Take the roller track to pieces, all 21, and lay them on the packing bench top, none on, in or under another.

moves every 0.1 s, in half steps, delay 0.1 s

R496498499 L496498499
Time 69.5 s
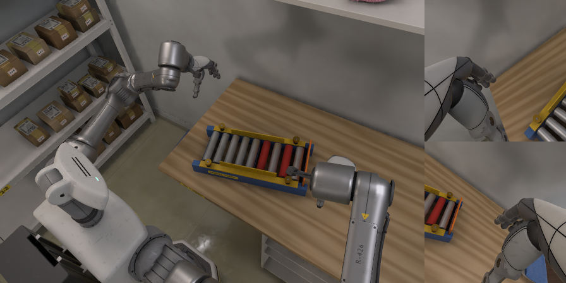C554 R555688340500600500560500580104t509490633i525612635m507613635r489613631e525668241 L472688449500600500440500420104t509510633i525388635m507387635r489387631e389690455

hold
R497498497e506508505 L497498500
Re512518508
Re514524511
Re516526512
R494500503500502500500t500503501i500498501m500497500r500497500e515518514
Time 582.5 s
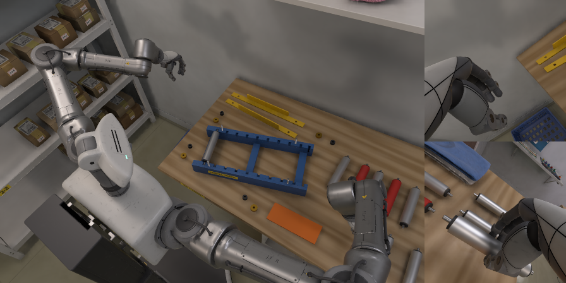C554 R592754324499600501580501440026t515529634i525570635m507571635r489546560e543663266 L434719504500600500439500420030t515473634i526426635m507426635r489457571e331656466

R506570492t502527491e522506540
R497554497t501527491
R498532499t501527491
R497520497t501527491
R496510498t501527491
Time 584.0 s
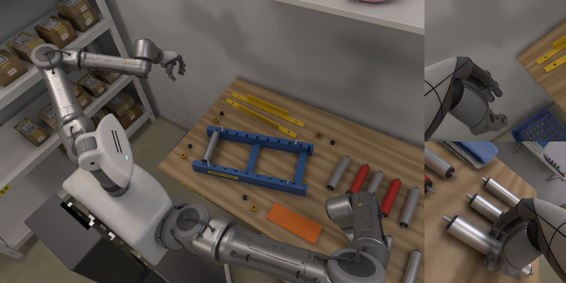C554 R594771322500600501580501440029t515527634i526572635m506572635r489546560e548666275 L434719504500600500439500420030t515473634i526426635m507426635r489457571e331657466

Rt500500499i500501500m500501500
Rt500498500i500503500m500503500
Rt499495500i500506500m500506500r500499503
Rt499496500r500498506
Rt500499500r500497507
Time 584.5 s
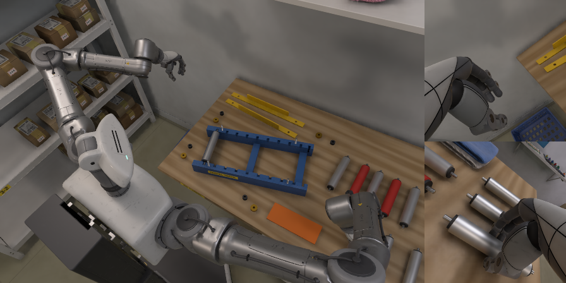C554 R594771322500600501580501440035t514524634i526575635m507576635r489546561e548666275 L434719504500600500439500420030t515473634i526426635m507426635r489457571e331657466

Rr500499506
Rr500500505
Rr500500503
hold
Rr500500501
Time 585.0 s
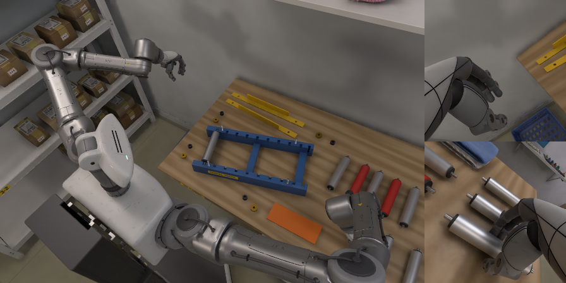C554 R594771322500600501580501440039t514523634i526578635m507578635r489543571e548666275 L434719504500600500439500420030t515473634i526426635m507426635r489457571e331657466

hold
hold
R497498501
R496498500
R496498500
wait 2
Rt500498500i500502500m500501500
R499496497
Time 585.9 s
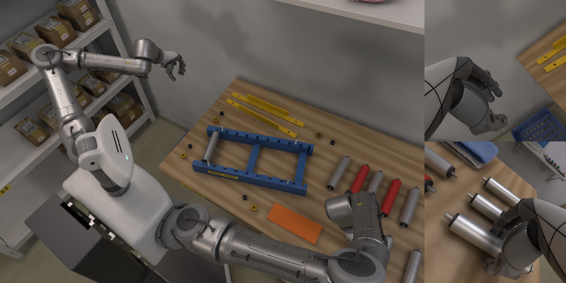C554 R593771323500600501580501440040t514523634i526579635m507579635r489544571e548666275 L434719504500600500439500420030t515473634i526426635m507426635r489457571e331657466

R499494497i500501500m500501500
R499490497
R498484499
R498478499
R496470498
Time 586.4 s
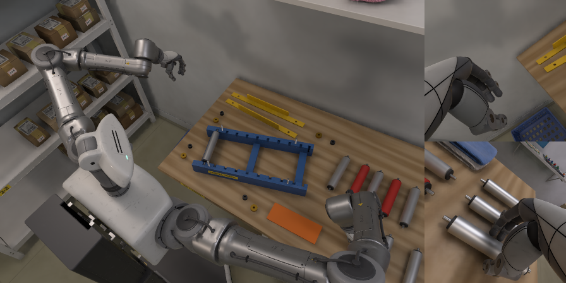C554 R594768322500600501580501440042t514522634i526580635m507580635r489544571e547665273 L434719504500600500439500420030t515473634i526426635m507426635r489457571e331657466

R496458500
R495442502
R492424503
R486414507
R480416515
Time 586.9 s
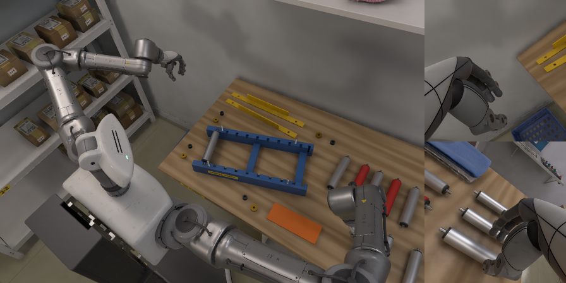C554 R592752323500600501580501440042t514522634i526580635m507580635r489544571e542664265 L434719504500600500439500420030t515473634i526426635m507426635r489457571e331657466

R468432530501498503500
R450456546501496507500
R435476559502494510500
R428490567504494511500
R424496570506494511500
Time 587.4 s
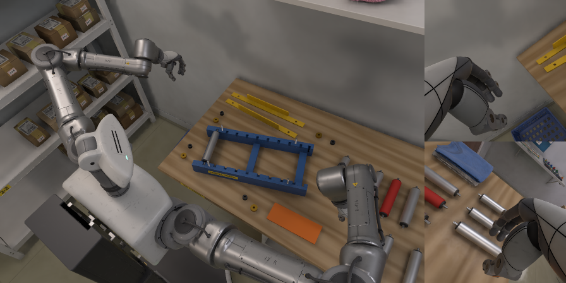C554 R579741336495600503582506443042t514521634i526580635m507580635r489544571e543662268 L434720504500600500439500420030t515473634i526426635m507426635r489457571e331657466

R422498569506494511500e524482556
R422498569506494511500
R423498567504492511500
R423502567504492511500
R422502564506494511500e518486569
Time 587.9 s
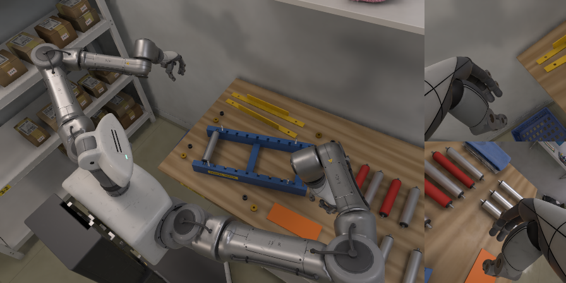C554 R559741354486599507585516449042t514521634i526580635m507580635r489544571e549658283 L434720504500600500439500420030t515473634i526426635m507426635r489457571e331657466

R422500564506494511500
R421496566506494511500
R422494569506494511500
R423494572506494511500e509486585
R423496572506494511500
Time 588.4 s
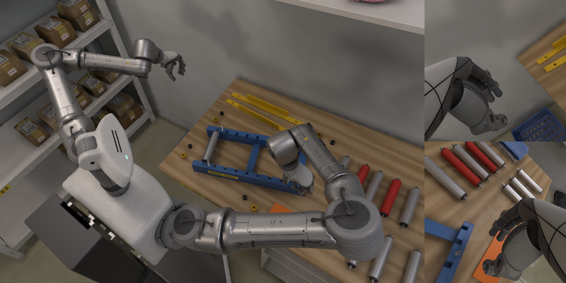C554 R541741371478597510585525454042t514521634i526580635m507580635r489544571e552655298 L434719504500600500439500420030t515473634i526426635m507426635r489457571e331657465

R422498569506494511500
R423498567506494511500
R424498565506494511500e496494585
R423498567508492512500
R422498569508492512500
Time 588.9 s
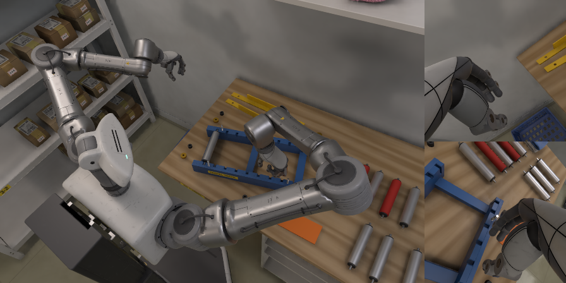C554 R519740391467594513585535461042t514521634i526580635m507580635r489544571e552652326 L434719504500600500439500420030t515473634i526426635m507426635r489457571e331657466

R422500569506494511500
R425498568506494511500e481504585
R427498569506494511500
R427498569506494511500
R427500569508494512500
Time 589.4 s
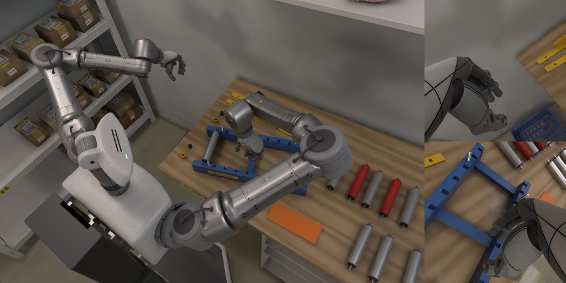C554 R501740408459590515584543466042t514521634i526580635m507580635r489544571e549653343 L434720504500600500439500420030t515473634i526426635m507426635r489457571e331657466

R428498567508494512500e471510572
R430502561507494509500
R431508555507496509500
R439522541506498507500
R451538527503498503500
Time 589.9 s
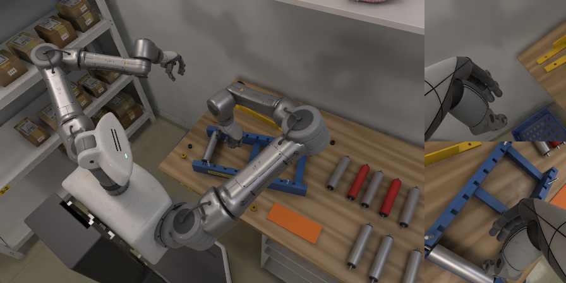C554 R480742426451585517581552473042t514521634i526580635m507580635r489544571e540657366 L434720504500600500439500420030t515473634i526426635m507426635r489457571e331656466

R462548516
R466550509
R472540505
R480526502502500501500
R491514501
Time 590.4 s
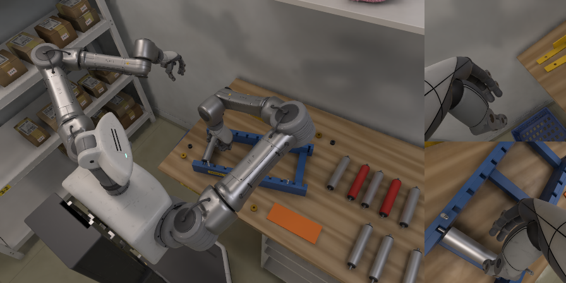C554 R472753429450585517581553474042t514521634i526580635m507580635r489544571e535664375 L434720504500600500439500420030t515473634i526426635m507426635r489457571e331656466

hold
hold
R499498497
R499498497
hold
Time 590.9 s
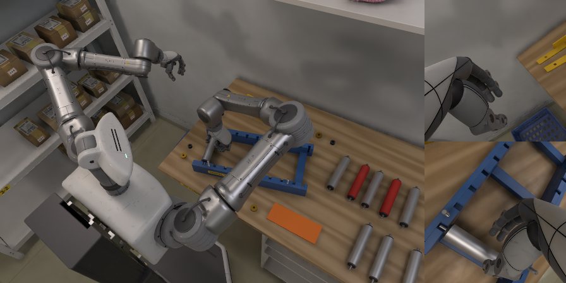C554 R471754429450585517581553474042t514521634i526580635m507580635r489544571e535665376 L434720504500600500439500420030t515473634i526426635m507426635r489457571e331656466

hold
R502498494
hold
hold
R501500498
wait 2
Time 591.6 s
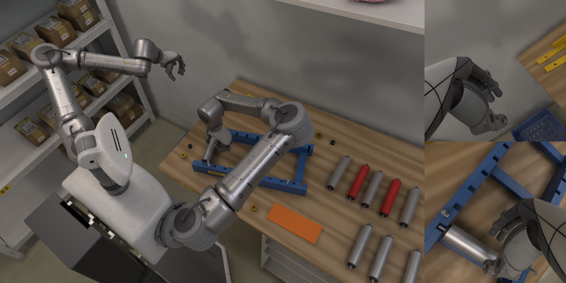C554 R472754429450585517581553474042t514521634i526580635m507580635r489544571e535665375 L434720504500600500439500420030t515473634i526426635m507426635r489457571e331656466

R499502497
R496508500
R490514502e490508513
R486520503
R486524503
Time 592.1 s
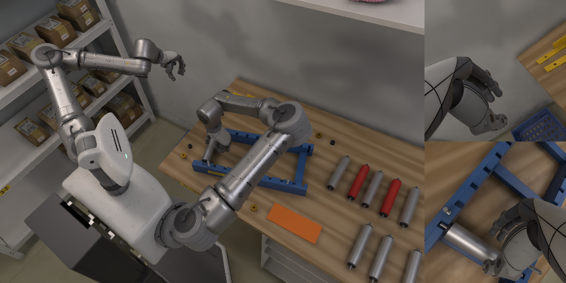C554 R470756430450585517581553474042t514521634i526580635m507580635r489544571e534665377 L434720504500600500439500420030t515473634i526426635m507426635r489457571e331656465

R487524501
R491518501
R494510499
R496504498
hold
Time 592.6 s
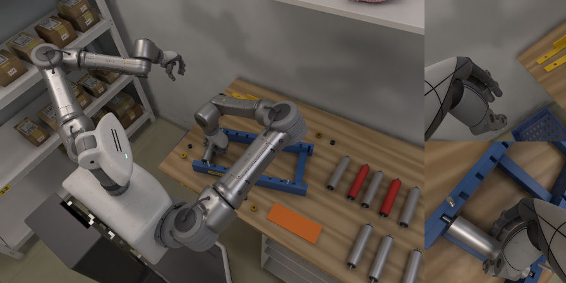C554 R468761430450585517581553474042t514521634i526580635m507580635r489544571e532669380 L434720504500600500439500420030t515473634i526426635m507426635r489457571e331657465

hold
Rt500501500i500498500m500498500
Rt501504501i500495500m500495500
Ri500495500m500495500
Rt501504500i500495500m500495500
Rt501505500i500495500m500495500
Rt501505500i500495500m500495500
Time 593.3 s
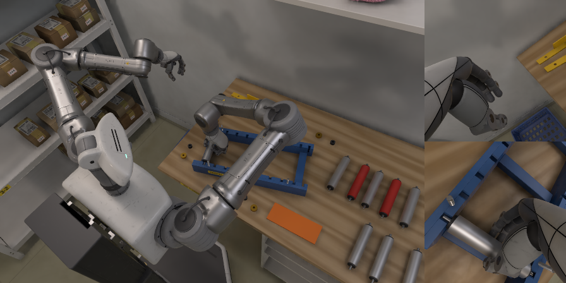C554 R467761430450585517581553474033t514525634i526574635m507574635r489544571e532669381 L434720504500600500439500420030t515473634i526426635m507426635r489457571e331657465

Rt500500499i500495500m500494500
Rt501507498i499497499m500497498
Rt502518495i499493497m500493496r500500497
Rt503529491i498489496m499489494
Rt503529491i498487496m499487495r500500497
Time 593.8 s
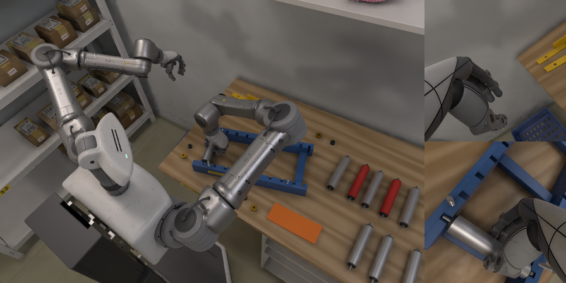C554 R467761430450585517581553474026t515528634i526571635m507571635r489544570e532669381 L434720504500600500439500420030t515473634i526426635m507426635r489457571e331657465

Rt502527491r500500497
Rt502527491r500500497
Rt502527491r500500497
Rt502526491r500501497
Rt502526491r500501497
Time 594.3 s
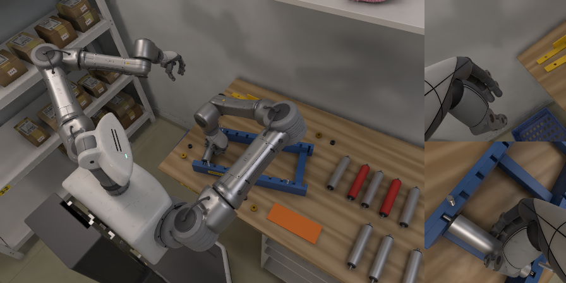C554 R467761431450585517581553474026t515529634i525571635m507571635r489544565e532669381 L434720504500600500439500420030t515473634i526426635m507426635r489457571e331657465

R501494498t502526491r500501497
R501490498t502526491
R501482498t502526492i498486496r500501498
R501476498t502526492
R501470498t502526492r500501499
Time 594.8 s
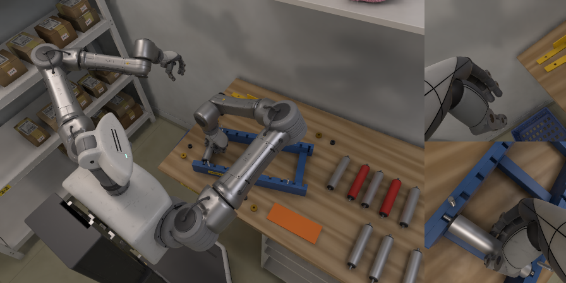C554 R467759431450585517581553474026t515529634i525571635m507571635r489546561e532667380 L434720504500600500439500420030t515473634i526426635m507426635r489457571e331657465

R501462498t501526491m499486494
R502450494t501526491
R509442489t501526491
R529444473499502497500t501526491
R550452454497506492500t501526491e526460450
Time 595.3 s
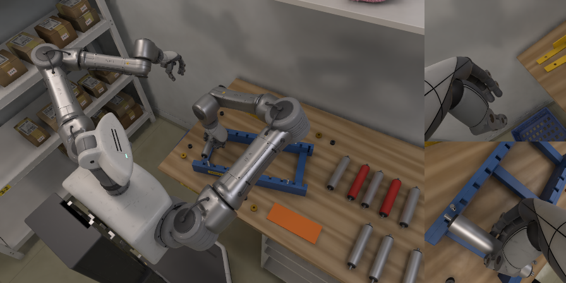C554 R468749430450585517581553474026t515530634i525571635m506571635r489546560e533662377 L434720504500600500439500421030t515473634i526426635m507426635r489457571e331657465

R568462438496506489500t501526492
R579470427496506489500t501526492
R584478425494508489500t501526491e539476419
R585486424494508489500t500526491
R583494423492508488500t500526491
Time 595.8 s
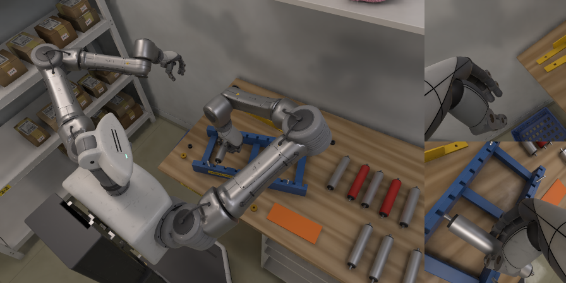C554 R486740415458589517583545468026t515529634i525571635m506571635r489546560e542653359 L434720504500600500439500421030t515473634i526426635m507426635r489457571e331657465

R583500423492506488500t500526492e531492424
R583502423492506488500t500526492
R583502423493508486500t500526491
R583502423493508486500t500526491i499486496m500487495
R583500423492508488500t500526491e515498415
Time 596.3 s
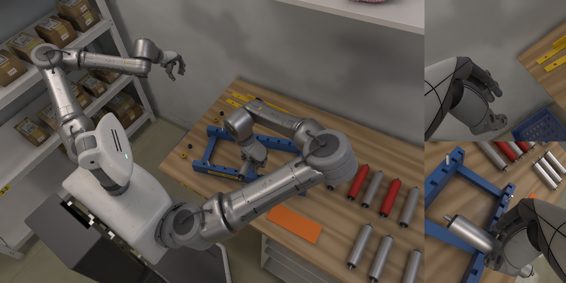C554 R508740395468594515585535460025t515529634i525571635m506571635r489546560e550651336 L434720504500600500439500421030t515473634i526426635m507426635r489457571e331657465

R586498422492508488500t499526491
R585498424493508486500t499526491
R583504423491508485500t499526491
R583506423490508487500t499526491
R583504425492508488500t499526491e495510420
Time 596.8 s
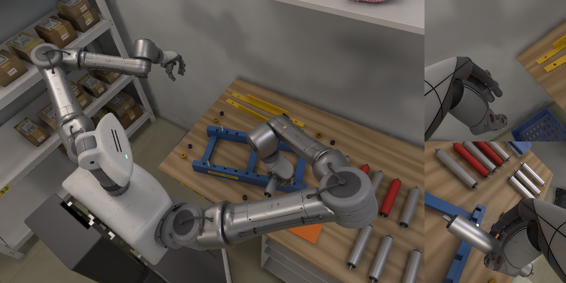C554 R531740375480597511585523452025t515529634i526571635m506571635r489546560e553652311 L434719504500600500439500421030t515473634i526426635m507426635r489457571e331656466

R583502425493508486500t499526491
R584500425493508486500t499526492
R584500425493508486500t499526491
R586502426493508486500t499526491
R587502424493508486500t499526491
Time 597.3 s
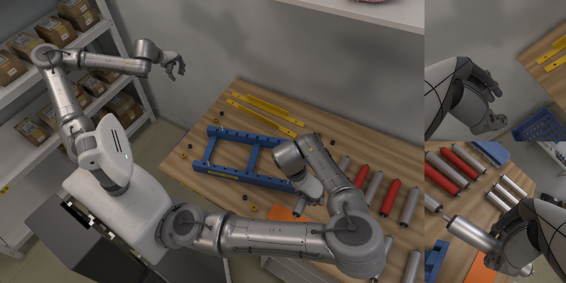C554 R553741355490599506583511445025t515529634i526571635m506571635r489546560e550656288 L434719504500600500439500420030t515473634i526426635m507426635r489457571e331657466

R582508426492506488500t499526491
R575518432494506489500t499526491
R562546446495504491500t499526491
R548572460t498526491e505510504
R531584474t498526491
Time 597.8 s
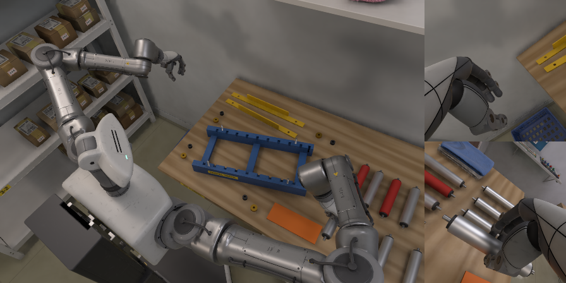C554 R575749336499600500580501441025t515529634i526571635m506571635r489546560e547661275 L434719504500600500439500420030t515473634i526426635m507426635r489457571e331657466

R517582486t498526491
R507572490t498526491
R501556494t498526491
R499536497t498526491
R498520499t498526491
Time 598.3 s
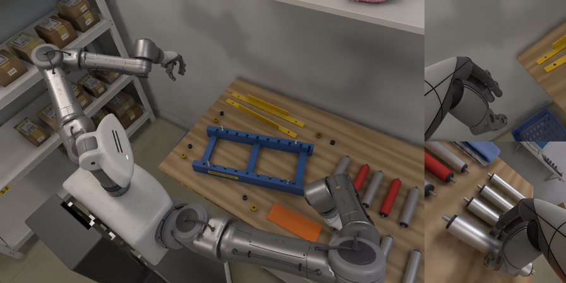C554 R579767333499600500580501440025t515529634i526571635m506571635r489546560e550664280 L434719504500600500439500420030t515473634i526426635m507426635r489457571e331657465

R498508499t498526491
R498502499t498526491
Rt498526491
Rt498526491
Rt498526491
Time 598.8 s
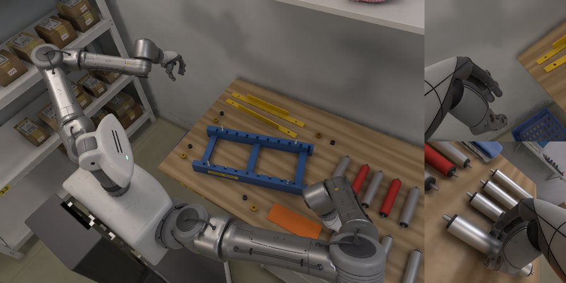C554 R579770333500600500580500441025t515529634i526571635m506571635r489546560e551665282 L434719504500600500439500420030t515473634i526426635m507426635r489457571e331657465

Rt498526491
Rt498526491
Rt497526491
R496498500t497526491
Rt497526491
R496496500t497526491
Rt497526491
Rt497526491
Rt497526491
R498498499t498513497i499493498m500493498
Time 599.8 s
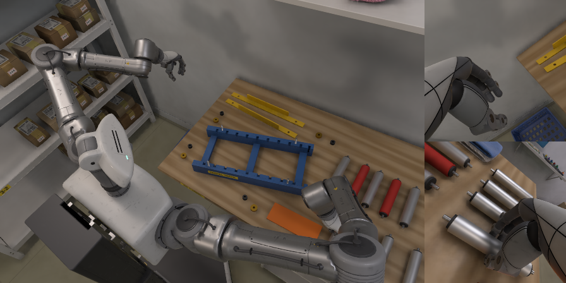C554 R578770334500600500580500441025t515529634i526571635m506571635r489546560e551665283 L434719504500600500439500420030t515473634i526426635m507426635r489457571e331657465

Rt500501500i500499500m500499500
Rt500499500i500501500m500501500
hold
Rt500500499i500501500m500501500
Ri500501500
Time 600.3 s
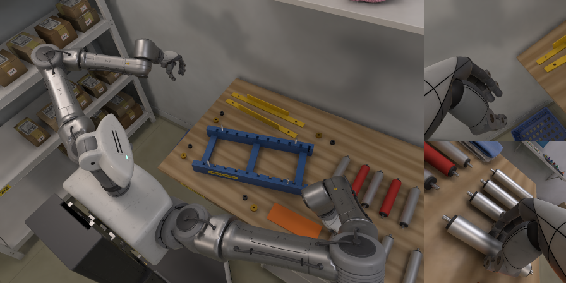C554 R578771334500600500580500441030t515527634i526572635m507573635r489546560e551665283 L434719504500600500439500420030t515473634i526426635m507426635r489457571e331657465

Rt499496500i500505500m500505500r500500501
Rt499495500i500505500r500498505
Rt499497501r500499506
Rr500499506
Rt500501500r500499506
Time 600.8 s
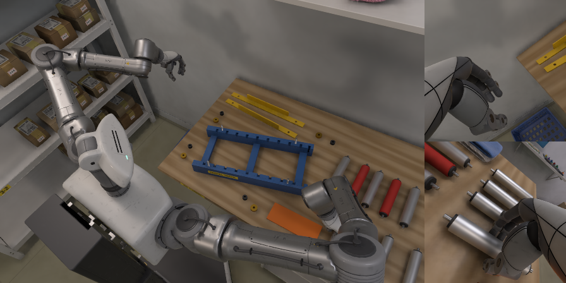C554 R578770334500600500580500441039t514522634i526578636m507578636r489545566e551665283 L434719504500600500439500420030t515473634i526426635m507426635r489457571e331657465

hold
Rr500499503
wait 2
Rt500498500i500502500m500502500
R499496497
R501492498
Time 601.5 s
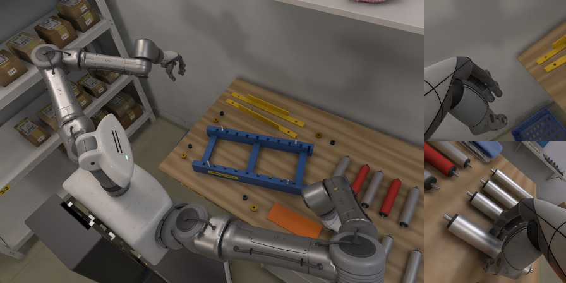C554 R578770334500600500580500441041t514522634i526579636m507579636r489543571e551665283 L434719504500600500439500420030t515473634i526426635m507426635r489457571e331657465

R501490498
R499484497
R499478497
R498472499
R498468499
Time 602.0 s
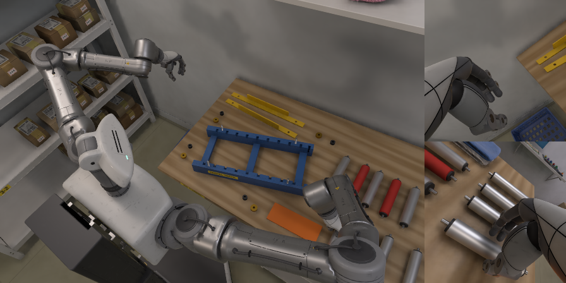C554 R579767333500600500580500441042t514522634i526580636m507580636r489543571e550664280 L434719504500600500439500420030t515473634i526426635m507426635r489457571e331657465

R498460499
R496454498
R496458500
R496470498
R498486499
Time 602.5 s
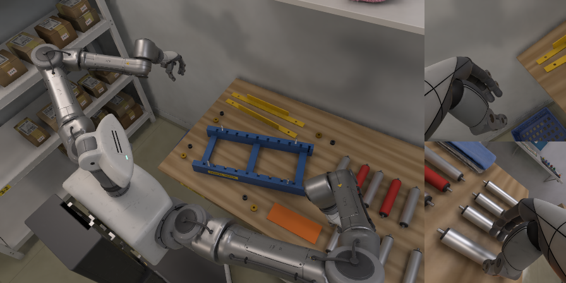C554 R578756333500600500580500441042t514522634i526580636m507580636r489543571e547662274 L434719504500600500439500420030t515473634i526426635m507426635r489457571e331657465

R500494500
hold
hold
R499486497t500499500i500501500m500501500 Lt500502500i500499500m500498500
R502470496t499495500i500505500m500505500 Lt499505500i500495500m500495500
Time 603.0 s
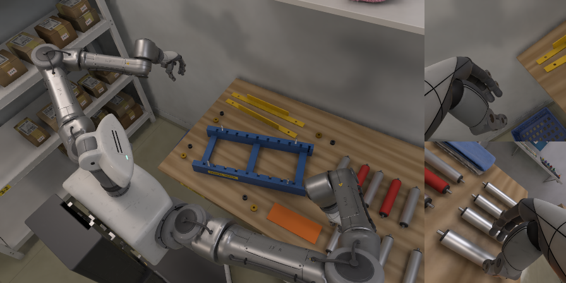C554 R578756333500600500580500441042t514522634i526580636m507580636r489543571e547662274 L434720504500600500439500420031t515473634i526426635m507426635r489457571e331657465

R503448493t499492500i500508500m500508500 Lt499508500i500492500m500492500
R505432489t498490500i500510500m500510500 Lt498510499i500490500m500490500
R508424486t498490500i500510500m500510500 Lt498510499i500490500m500490500
R511424485t498490500i500510500m500511500 Lt498511500i500489500m500489500
R507422488t498490500i500510500m500511500 Lt498511500i500489500m500489500
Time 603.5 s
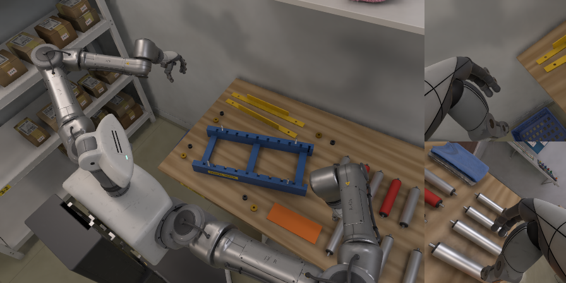C554 R581738331500600500580500441072t511507634i526595636m507595636r489543571e541662265 L434719504500600500439500420061t512487634i526411635m507411635r489457571e331657465

R506420492t498489500i500511500m500511500 Lt498511500i500489500m500489500
R507422490t498489500i500511500m500510500 Lt498510500i500490500m500490500
R507426490t498490499i499509500m500510500 Lt498510500i500490500m500490500
R506444492i499506499 Lt498510500i500490500m500490500
R504464495 Lt499509499i500492499m500491500
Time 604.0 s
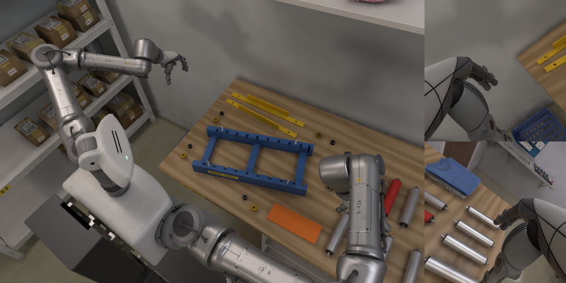C554 R582720328500600501580501441103t509492634i526611635m507611636r489543571e538662260 L434719504500600500439500420093t510503634i526394636m507395635r489457571e331657466

R501484498
R498494499
hold
hold
hold
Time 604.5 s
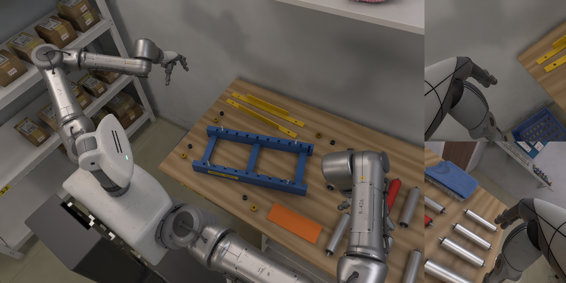C554 R583717328500600500580500441104t509490633i525613635m507612636r489543571e538662260 L434719504500600500439500420104t509510633i525393636m507388635r489457571e331657466

hold
hold
hold
hold
